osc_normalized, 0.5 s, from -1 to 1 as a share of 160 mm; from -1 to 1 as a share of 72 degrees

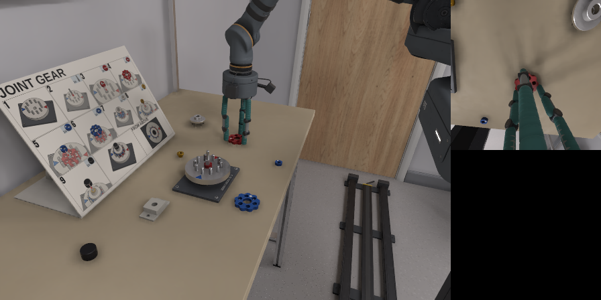R 575 -238 16, 0 1 -100, 86 -51 0, 51. Base. Camera 299 591 464, 31 -81 -50, -93 -37 2

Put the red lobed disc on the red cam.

[-0.005, 0.347, 0.367, -0.003, 0.003, -0.389, 0.25, 0.000, 0.000, 0.000]
